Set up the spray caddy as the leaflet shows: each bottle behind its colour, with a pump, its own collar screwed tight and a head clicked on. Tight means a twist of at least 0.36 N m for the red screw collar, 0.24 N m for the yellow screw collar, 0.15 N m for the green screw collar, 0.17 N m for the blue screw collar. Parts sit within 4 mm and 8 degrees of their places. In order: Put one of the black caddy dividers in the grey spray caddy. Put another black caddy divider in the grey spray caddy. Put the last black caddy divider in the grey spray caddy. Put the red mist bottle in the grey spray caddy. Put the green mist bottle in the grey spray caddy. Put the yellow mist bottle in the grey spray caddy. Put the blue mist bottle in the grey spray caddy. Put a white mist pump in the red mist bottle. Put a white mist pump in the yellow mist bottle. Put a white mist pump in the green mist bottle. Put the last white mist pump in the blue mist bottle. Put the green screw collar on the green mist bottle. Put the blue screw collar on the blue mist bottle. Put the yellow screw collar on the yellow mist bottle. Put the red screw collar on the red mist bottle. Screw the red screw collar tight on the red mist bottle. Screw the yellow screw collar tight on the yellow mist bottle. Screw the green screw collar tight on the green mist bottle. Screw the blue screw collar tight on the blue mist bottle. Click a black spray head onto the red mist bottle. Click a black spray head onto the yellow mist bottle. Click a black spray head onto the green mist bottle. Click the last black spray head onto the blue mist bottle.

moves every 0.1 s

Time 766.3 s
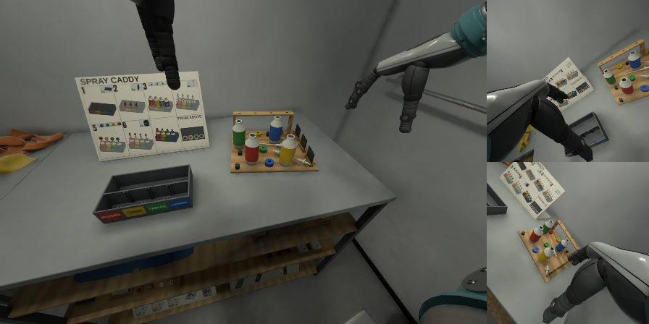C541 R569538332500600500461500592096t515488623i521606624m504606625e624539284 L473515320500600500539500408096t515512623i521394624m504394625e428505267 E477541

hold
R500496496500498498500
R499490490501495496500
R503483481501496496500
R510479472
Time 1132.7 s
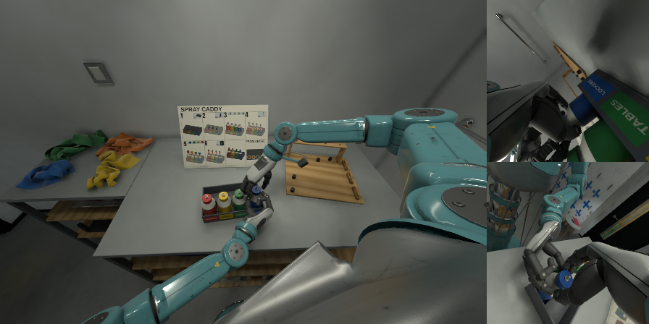C545 R512621338500600500412500452043t515518624i524576625m506576625e593552325 L512629337485509599401500485019t514477624i515429625m506457574e440601244 E468545

L500509500t502493499i501508499m500500499e506505494
R500500501 L500511500t504479494i503521494m500500497
L499513499t507466488i505533487
L499513499t509465487m500500497
Lt507469489i504530488m500500497
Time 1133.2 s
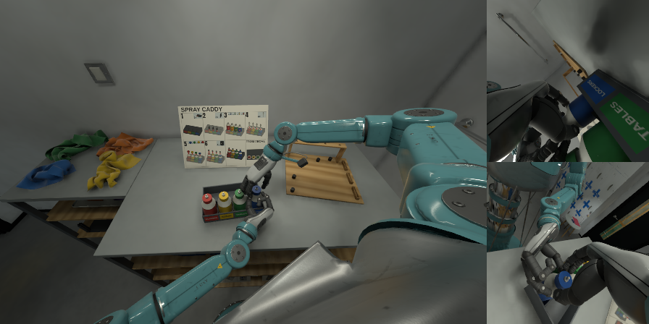C545 R512621338500600501412501452043t515518624i524576625m506576625e593552326 L513629338485506599401502485017t512475624i519431625m506457571e443603243 E468545

Lt506470490m500500497
Lt507471490i503528489m500500497
Lt509476493i505524492m500500497
Lt508481495i503519494m500500497
Lt507483496i501517495m500500497
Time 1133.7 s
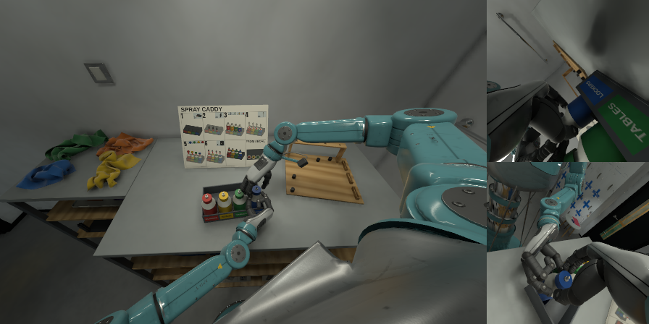C545 R512621338500600501412501452043t515518624i524576625m506576625e593552325 L513630338485507599401502485017t509475623i515431625m506457566e443603243 E468545

R500500502 Lt507485497i502515496m500500497
Lt508486497i503514496m500499498
R500500502
Lt508483497i503516496m500499499
Lt508478494i504522493
Rt500504500i500495500m500496500 Lt509472492i505527491
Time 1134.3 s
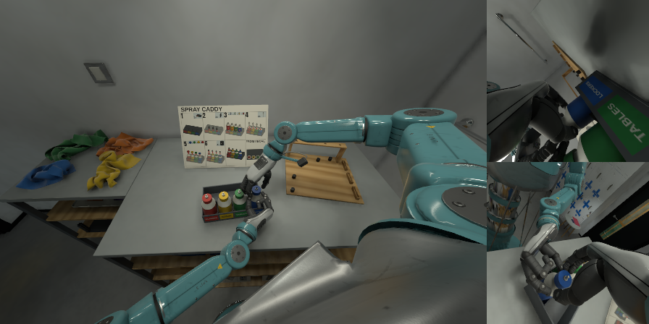C545 R512621339500600501412501452043t515518624i524576625m506576625e593552325 L513630338485507599401501485018t508476623i514430625m506455563e443603243 E468545

R501500501500502500500 Lt509473492
R501500501500503500500t500504500i500495500m500496500 Li505526491
R500501501500503500500t500504500i500495500m500496500 Lt509475493i505525492
R500501501500503500500t500504500i500495500m500496500 Lt508477493i504523492
R500501501500504500500t500504500i500495500m500496500 Lt509478494i504522493
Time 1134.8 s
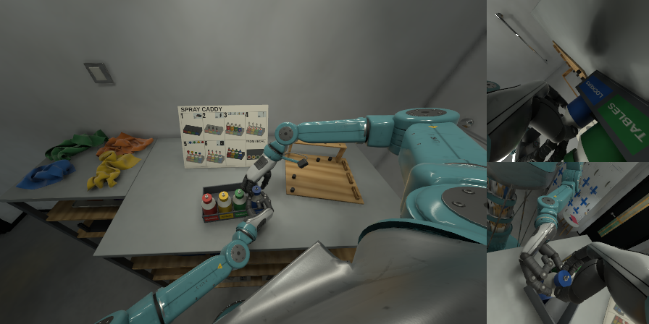C545 R512621339500600501411501455032t515523624i524569625m506571625e594552325 L513630338485507599401501485017t508475623i515431625m506455563e443603243 E468545

R501501501500513500500t500504500i499500500m500496500 Lt508479495i503521494
R501501501500528500500t500504500i500501500m500496500 Lt508480495i503520494
R501501501500538500500t500499500m500499500 Lt508481495
R501501501500538500500t501505499i500494499m500498499 Lt508482496i503519495
R500501500500535501500t502512497i499491498m500495498 Li503518495
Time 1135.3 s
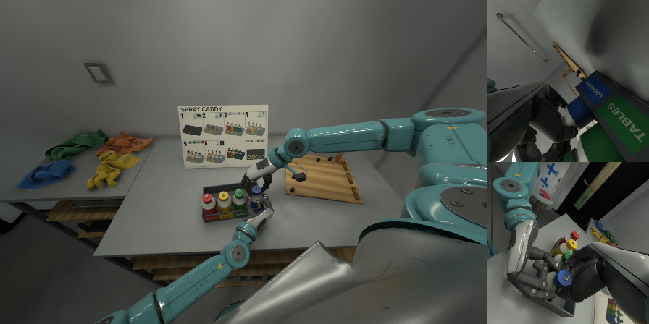C545 R512621339502600501400502504028t514526624i524568626m506568625e600550320 L513630338485507599401501485017t508475623i514430625m506455563e443603243 E468545

R500501500500534501500t503518495i499489497m500492497
R500500501500535501500 Lt508482496
R500500501500537500500t503517495m499492497
R500500501500539500500
R500500501500544501500
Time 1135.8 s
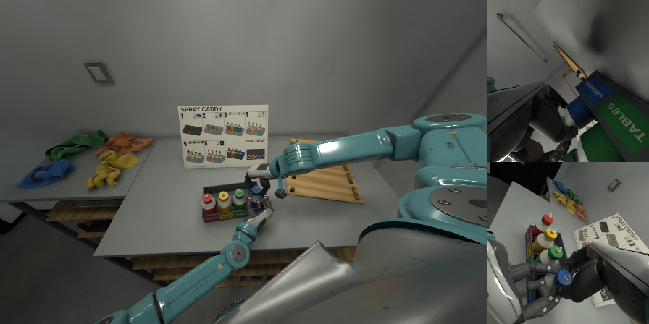C545 R512621339501600500420501560024t514528624i525567625m506566625e601552319 L513630338485507599401501485018t508476623i514430625m506455563e443603243 E468545

R499500501501549501500i498490498e473520517
R499500502501552500500
R500500502500552500500
R500500502500552499500e451527518
R500500501501546499500
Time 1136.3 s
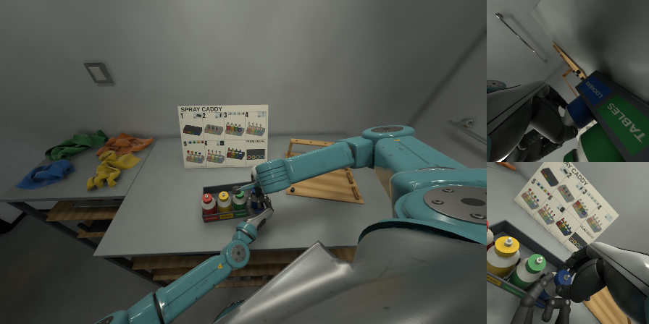C545 R512621339499600500508500600024t514527624i524566626m506565624e582565328 L513630338485507599401501485018t508476623i514430625m506455563e443603243 E468545

R500500501501526499500
R500500502500509499500
Rt504518495m500494498
Lt508481495i503519494
Rt503512497i499494498m500496498
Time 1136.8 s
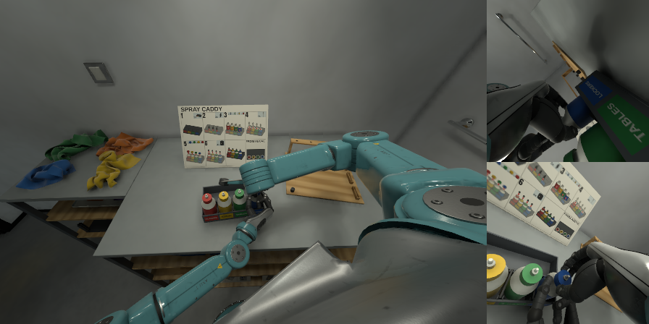C545 R512621338500600501531499595024t514527624i524566626m506566624e575568330 L513630338485507599401501485018t508476623i514430625m506455563e443603243 E468545

R501499502500501499500t501503500i500499500m500499500
Rt500499500i500501500m500501500 Lt509478494i504522493
R500499502t500499500i500502500m500502500 Lt509476493i504524492
R500498501499497500500t500499500i500502500m500502500
R501498501499489500500t500499500i500503500m500503500
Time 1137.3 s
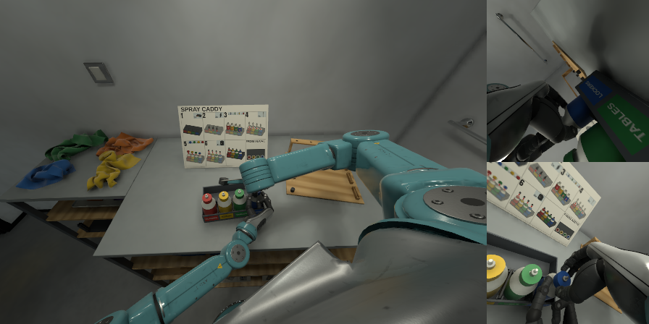C545 R512620339500600500529500596029t513524624i524568626m506568625e575568330 L513630338485507599401501485017t508475623i514431625m506455563e443603243 E468545

R501499501500479500500t501494500i500508500m500507500 Li504523493
R501500501500464500500t501492500 Lt509478494
R501500501499451500500t501495500m500506501
R501501500499446500500t501498500 Lt509479495i504521494
R500501500500447500500 Lt509480495
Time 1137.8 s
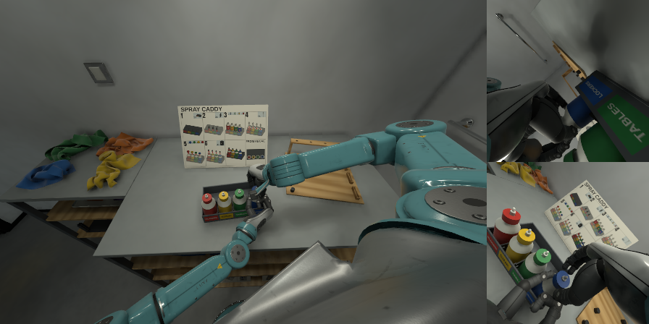C545 R512620339501600500453500588043t515517624i524576626m506575625e593558324 L513630338485507599401501485017t508475623i514430625m506455563e443603243 E468545

R501501501499450500500 Lt509481495i504520494
R501501501499453500500e520478488 Li503519495
R500500501499458501500 Lt508482496
R500500502499463501500 Lt509481495i504520494
R500500502499465501500
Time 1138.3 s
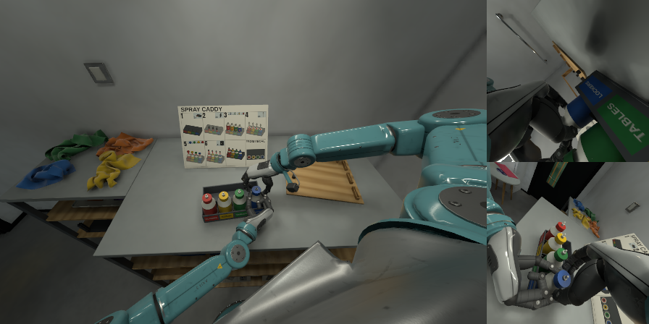C545 R512620339501600501404501528043t515517624i524576626m506576626e602549318 L513630338485507599401501485017t508475623i514430625m506455563e443603243 E468545

R500500502499465500500
R500500502500465500500 Lt509479495i504521494
R500500501500464500500 Lt509478494i504522493
R500501500499458500500
R499501500499451500500e471507520
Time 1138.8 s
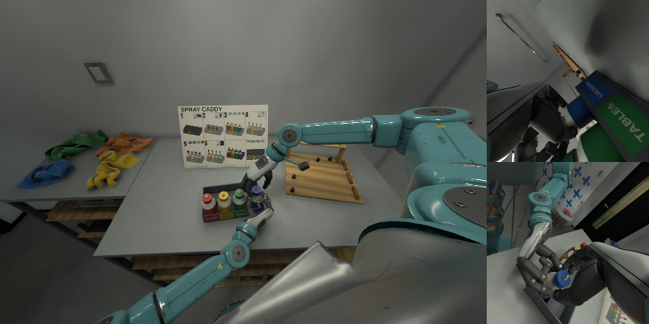C545 R513620339501600501406501466043t515517624i524576626m506576626e596550324 L513630338485507599401501485017t508475623i514430625m506455563e443603243 E468545

R499501501499447500500
R500500501499446500500
R500501500500446499500e457505520
R500501501500445499500
R500501502500445499500e455500515
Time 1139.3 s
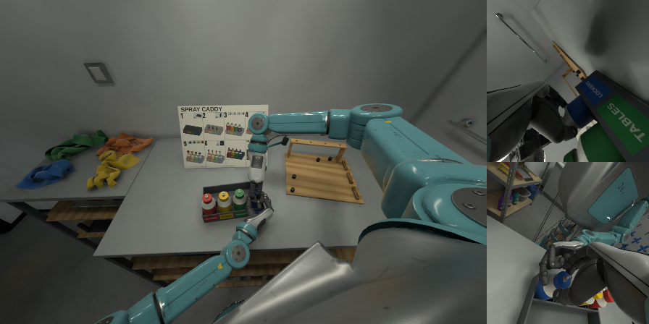C545 R512620339499600500488500401043t515517624i524576626m506576626e575554334 L513630338485507599401501485017t508475623i514430625m506455563e443603243 E468545

R500501501500446499500
R501502501501456499500e469497507
R501504501501470499500t500502500i500498500m501498500
R501504502501485499500t500506500i500494500m501495500
Rm500495500
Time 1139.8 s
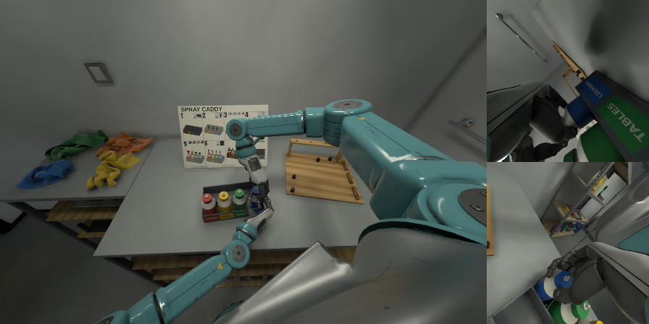C545 R512621339500600500544500410037t515521624i524572626m507573626e561553338 L513630338485507599401501485017t508475623i514430625m506455563e443603243 E468545

R500501501500501499500t500505500i500494500m500494500
R500501501500503500500t500504500i500494500m500494500
R500501501500504500500t500504500i500494500m500494500
R501500501500506500500t500504500i500494500m500494500
R501501501500520500500t500501499i499498499m500498499
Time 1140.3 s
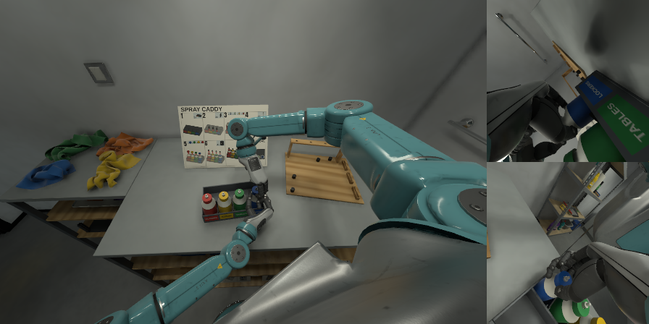C545 R512621339500600500535500406027t515524625i525565626m507567626e562554338 L513630338485507599401501485017t508475623i514430625m506455563e443603243 E468545

R500501501500538500500t501508498i499496499m500496498
R500501502500548501500t502516496i498493498m499493497e535498492
R500501502500551501500t502519495i499491497m499491496
R500500502500551500500
R500500502500551500500i499490497m500489496
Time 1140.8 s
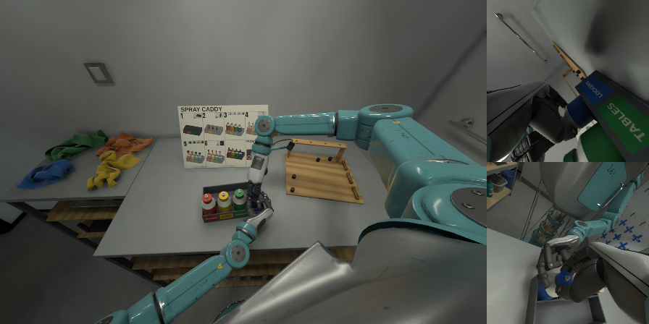C545 R512621339501600500449501414024t515527624i524565625m506566625e579553333 L513630338485507599401501485017t508475623i514430625m506455563e443603243 E468545

R500500502501551501500e541491481
R501501502501551501500
R501501502501548501500t502517495
R501501502501543501500
R501501502500540501500
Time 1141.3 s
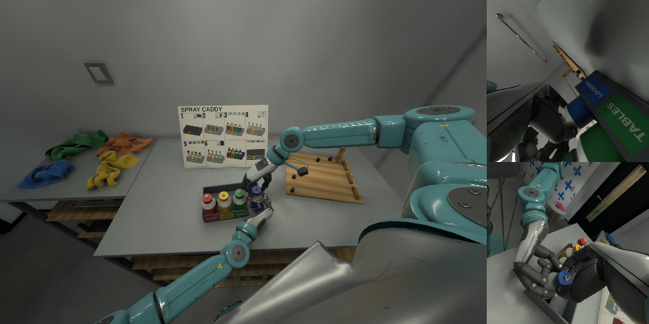C545 R512622339501600501403501477024t515527624i525565625m507566625e597549323 L513630338485507599401501485017t508475623i514430625m506455563e443603243 E468545

R501501502500537501500
R501501502501534500500
R501501502501533500500
R501501502501534500500
R501501502500536500500
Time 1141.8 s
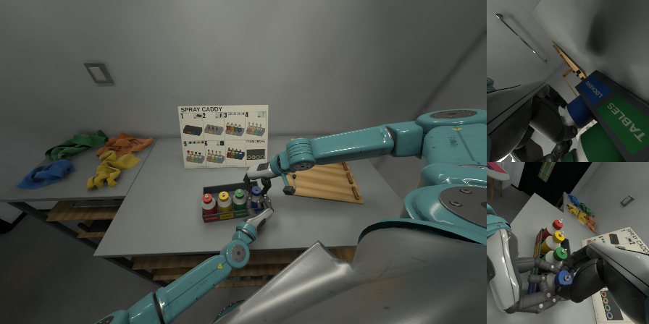C545 R512622338501600500412501548024t516527624i525565625m507566625e602549319 L513630338485507599401501485017t508475623i514430625m506455563e443603243 E468545

R501501502500539500500
R501501502501544500500
R501501502501549500500e473520517
R501501502501552500500
R501501502500552500500
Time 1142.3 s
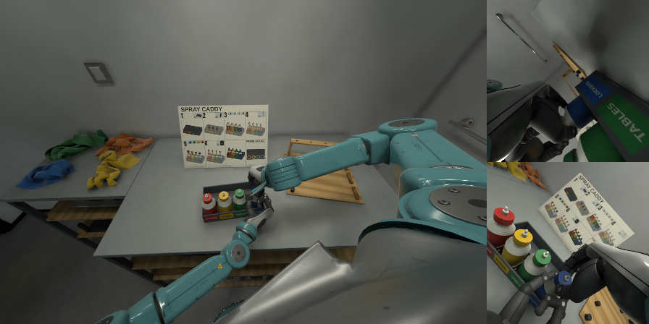C545 R512621338500600500480500598024t516526624i525564625m507566625e591558325 L513630338485507599401501485017t508475623i514430625m506455563e443603243 E468545

R502501502500552500500e453524517
R502501501500545499500
R501500501501526498500
Ri498492498m499492497
Rt500513497i498494498m499494498
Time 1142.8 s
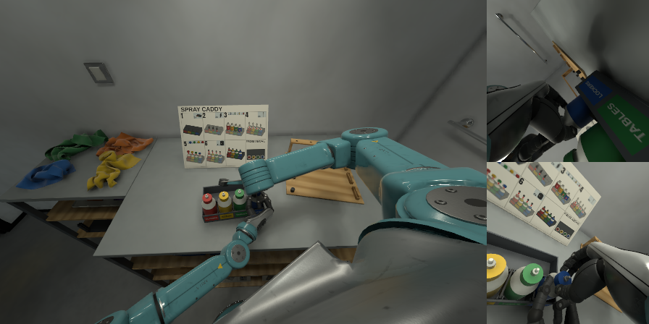C545 R512622339500600501531499595024t516526624i525564625m506565625e575567331 L513630338485507599401501485017t508475623i514430625m506455563e443603243 E468545

Rt500514497i498493498m499493498
R502501501500500500500t500510498i499495499m500495498
R502500501500501500500t500503500i500499500m500499500
Rt501500500i500501500m500501500
R501500502t500499500i500501500m500501500
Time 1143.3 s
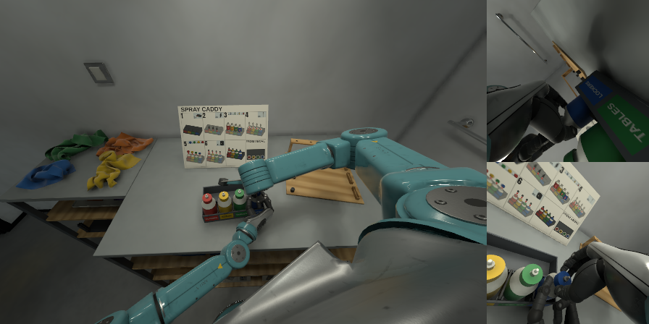C545 R512621339500600501533499595026t516524625i525565626m506566626e574567331 L513630338485507599401501485017t508475623i514430625m506455563e443603243 E468545

R501499501499496500500t500499500i500502500m500502500
R501497500499489500500t500498500i500503500m500503500
R501497500500479500500t500494500i500510500m500508500
R501499501500464500500t499492500m500508500
R501500501499451500500t499495500
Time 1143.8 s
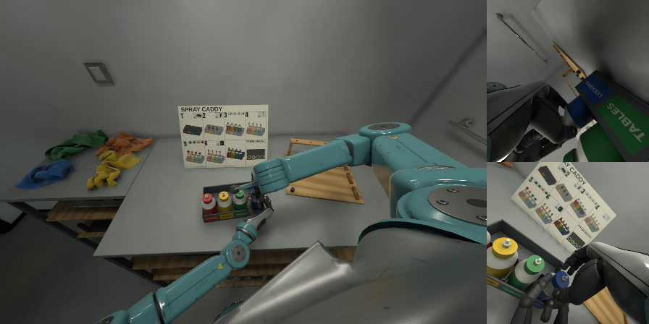C545 R512620338501600500501500600040t516519625i525573626m506573626e583562329 L513630338485507599401501485017t508475623i514430625m506455563e443603243 E468545

R501500501499446500500t499499500i499502500
R500500500500447501500
R500500500499450501500
R500500501499453500500e520479488
R500500502499458501500
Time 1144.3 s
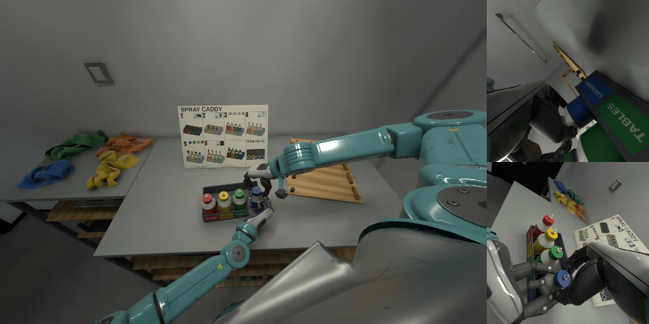C545 R513620338502600501415501552043t515518625i524575626m506576626e601550319 L513630338485507599401501485017t508475623i514430625m506455563e443603243 E468545

R500500502499463501500
R500500502499466501500
R500500502500467501500
R500500502500466501500
R500501501500465500500
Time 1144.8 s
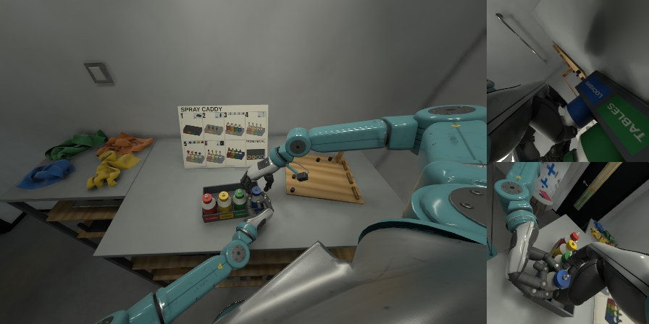C545 R513620339501600501400501491043t515518625i524575626m506576626e600548320 L513630338485507599401501485017t508475623i514430625m506455563e443603243 E468545

R499501501499460500500
R499501500499453500500e472505520
R499500500499448500500
R500500501500446500500
R500500501500445499500
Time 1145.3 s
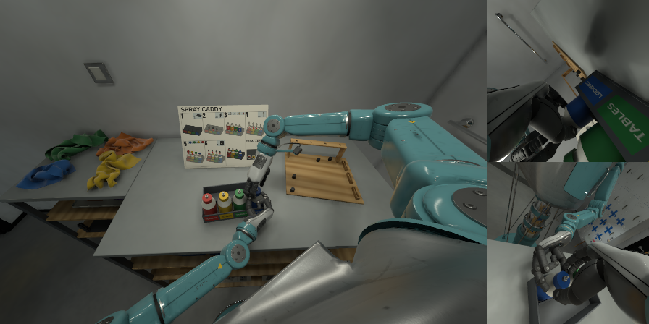C545 R512620338500600501446500416043t515518625i524575626m506576626e585551330 L513630338485507599401501485017t508475623i514430625m506455563e443603243 E468545

R500501501500445499500e455503518
R500501501500446499500
R500501501500446499500e457497512
R501503501501453499500
R501505501501467499500
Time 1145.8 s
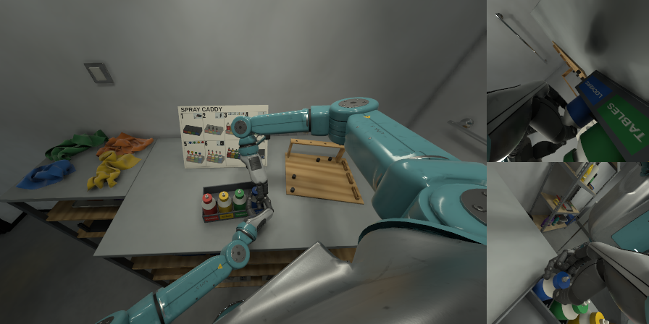C545 R512621338499600500535500406043t515518625i524575626m506576626e564552338 L513630338485507599401501485017t508475623i514430625m506455563e443603243 E468545

R501505501501482499500t500506500i500494500m500494500
R501503502500494499500
R500501501500501499500t500506500i500494500m500494500
R500501501500503500500t500505500i500494500m500494500
R500501501500504500500t500505500i500494500m500494500
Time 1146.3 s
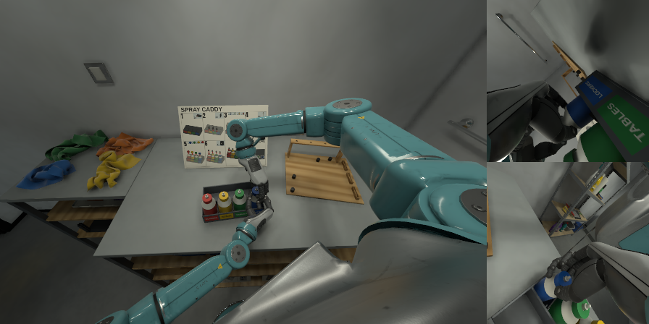C545 R512622338500600500542500409030t515524625i524568626m506569626e561553338 L513630338485507599401501485017t508475623i514430625m506455563e443603243 E468545

R501501501500505500500t500500499i500494500m500494500
R500501501500516500500i500493499m500499499e510497499
R500501501500534500500t501508498i500496499m500496498
R500501502501546500500t502517497i499495498m500494497
R500501502501551501500t502522495i498493497m500490496
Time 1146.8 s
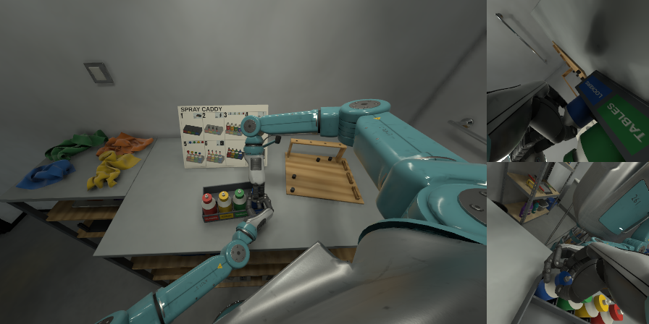C545 R512622338501600501499501400024t515526624i524564626m507566626e569552336 L513630338485507599401501485017t508475623i514430625m506455563e443603243 E468545

R500500501500552501500t502519495i498491497e541496487
R500500501500552501500m499489496
R500500502500552501500
R501500502500552501500
R501500502500549501500
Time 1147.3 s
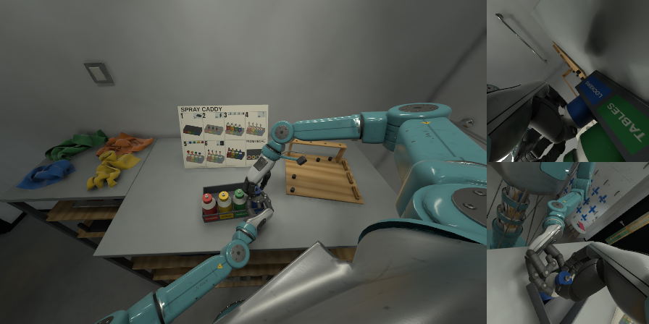C545 R512622338501600501412501452023t515527624i524565625m506567626e591550327 L513630338485507599401501485017t507475623i514430625m506455563e443603243 E468545

R501501502500544501500
R501501503501541501500
R501500502501538500500
R502500502500535500500
R502501502500533501500
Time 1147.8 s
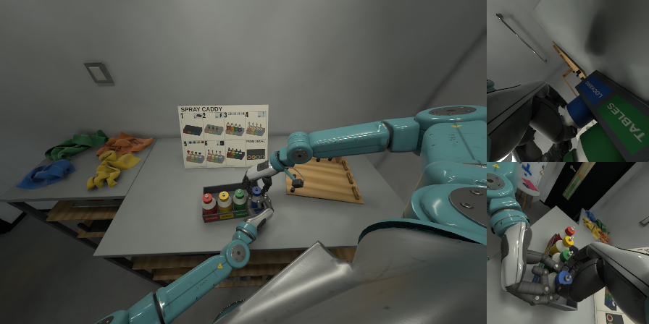C545 R512622338501600500402501521023t516528624i524565626m506567626e601548320 L513630338485507599401501485017t507475623i514430625m506455563e443603243 E468545

R502501502501535501500
R502501502501536500500
R501501502500538500500
R501501502500544500500e485512511
R502500503501549500500
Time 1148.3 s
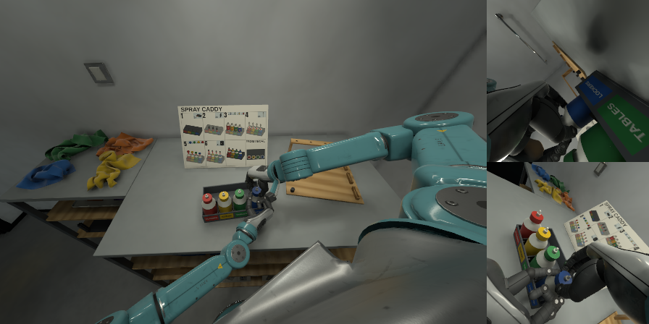C545 R512622338500600499434501575023t516527624i524565626m506566626e599552321 L513630338485507599401501485017t507475623i514430625m506455563e443603243 E468545

R502500503501551500500
R502500502501552500500t499517495e456522522
R502500502501552499500
R502500502500548499500
R502500501500530499500
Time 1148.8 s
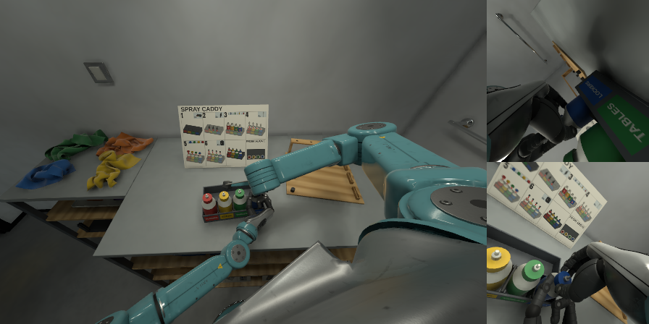C545 R512622338499600500527500596023t516527624i524564625m506566625e578564331 L513630338485507599401501485016t507475623i514430625m506455563e443603243 E468545

R502500501501511499500
hold
hold
R502500501500501499500t499514496i499493498m500493497
R502499501t500505499i500498499m500497499
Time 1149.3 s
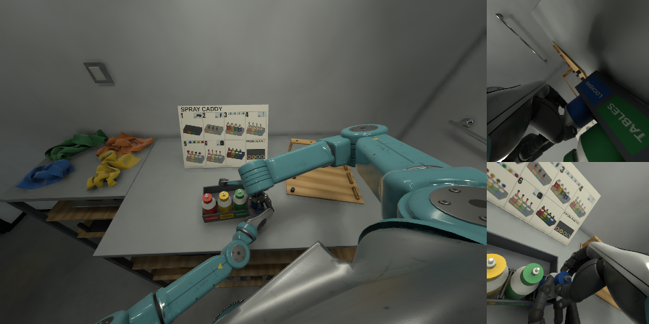C545 R512622338500600501532499595023t516527624i524564625m506566625e574565331 L513630338485507599401501485016t507475623i514430625m506455563e443603243 E468545

Rt500499500i500501500m500501500
R502498501500497500500t500499500i500501500m500501500
R502496500500490500500t500499500i499502500m500502500
R501496500500481500500t499498500i500502500m500503500
R501498501499466500500t499495500i500507500m500506500
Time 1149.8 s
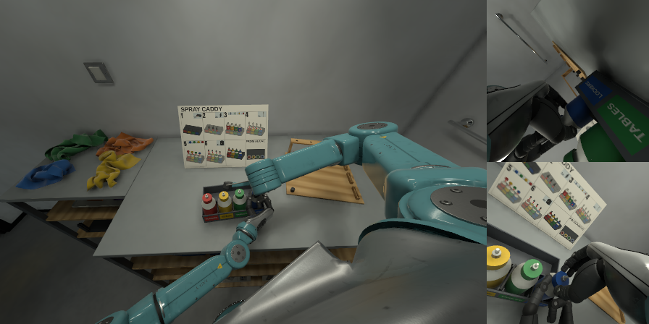C545 R512620338501600501513499599030t517523625i524568626m506569626e578563331 L513630338485507599401501485017t507475623i514430625m506455563e443603243 E468545

R501499501499453500500t499491500i500510500m500508500e544474485
R501500500500447500500t499494500i500508500
R500500500500446500500t499498500i500504500
R500500501499448501500
R500500501499452501500i500499500
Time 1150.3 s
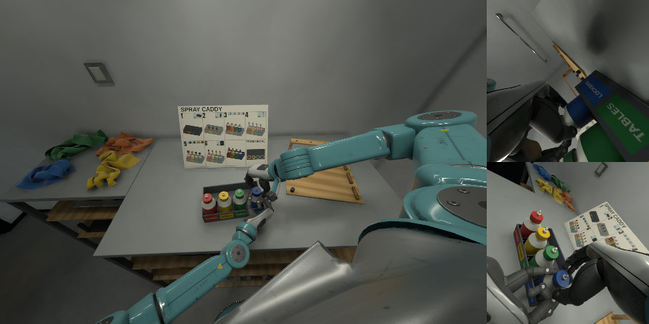C545 R513620338502600500433501574044t515517625i524576626m506576626e599551321 L513630338485507599401501485017t507475623i514430625m506455563e443603243 E468545

R500500501499457501500
R500500502499462501500e504489498
R500500502500465501500
R500499502500467501500
R500500501499466500500
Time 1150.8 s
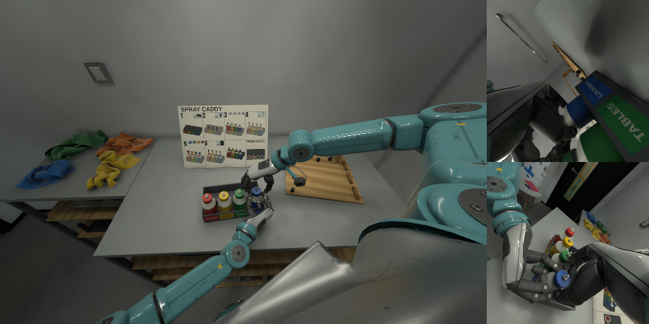C545 R513620338501600501400501507043t515518625i524576626m506576626e601547320 L513630338485507599401501485016t507475623i514430625m506455563e443603243 E468545

R500500501499465500500
R500501501500462500500
R499501501500454500500
R499501500499448500500
R499500500499446500500
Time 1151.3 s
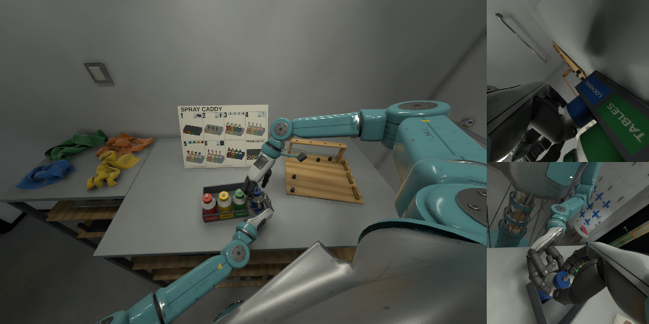C545 R513620338500600501428501431043t515518625i524575626m506576626e590549328 L513630338485507599401501485016t507475623i514430625m506455563e443603243 E468545

R500500500499446500500e458503521
R500501501500446499500
R500501501500446499500
R500501501500446499500e457500512
R501502501501451499500
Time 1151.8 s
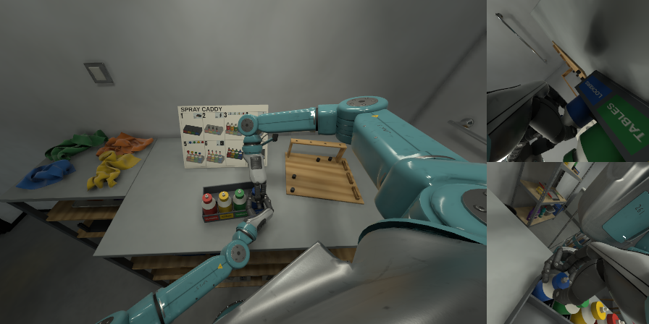C545 R512620338499600500519500402043t515518625i524575626m506576626e568551337 L513630338485507599401501485016t507475623i514430625m506455563e443603243 E468545

R501504502501464499500e472496506
R501506501500478499500t500505500i500495500m500495500
Ri500494500m500494500
R501502501501500499500t500505500i500494500
R501501501501503499500t500505500i500494500m500494500
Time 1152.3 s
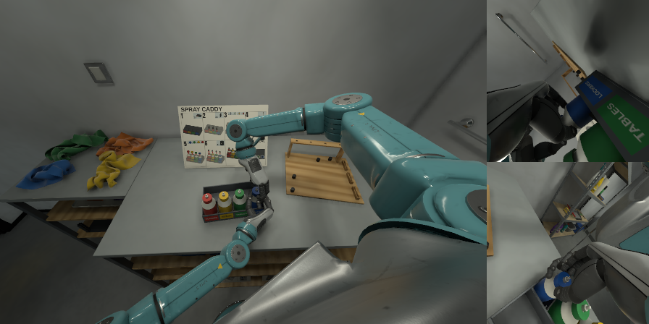C545 R513622338501600501543500410033t515522625i524569626m506570626e560550338 L513630338485507599401501485016t507475623i514430625m506455563e443603243 E468545

R500501501500504500500t500505500i500494500m500494500
R500501501500505500500t500505500i500494500m500494500
R500501501500513500500t500499500i500494500m500494500
R500501501500530500500t500502499i500498499m500498499
R501501502500545501500t501509498i499496499m500496498
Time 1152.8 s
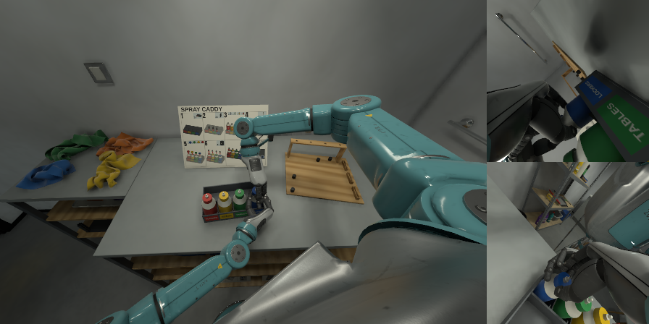C545 R513622338501600501512501401026t515524625i524564626m507566626e565551338 L513630338485507599401501485016t507475623i514430625m506455563e443603243 E468545

R501501502500551501500t502517496i499494498m500493497e540497490
R500501502500551501500t502521495i498491497m499490496
R500500502500551500500m499489496
R501500502500552500500t502518495i498491497
R501501502501552501500
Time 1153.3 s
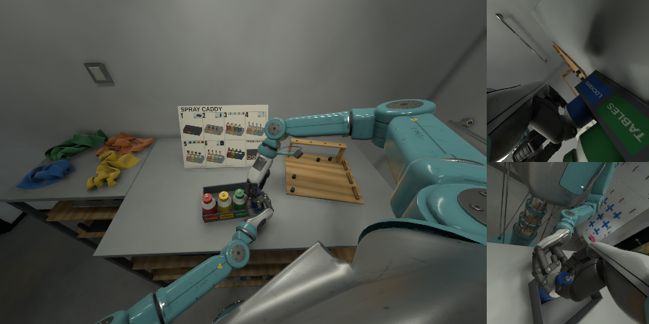C545 R513622338501600500425501433023t515527624i524564625m506567626e586550330 L513630338485507599401501485016t507475623i514430625m506455563e443603243 E468545

R501500502501550501500e536490479
R501500502500545501500
R501501503500540501500
R502501503501537500500
R502501502501535500500 Lt509480495i504521494
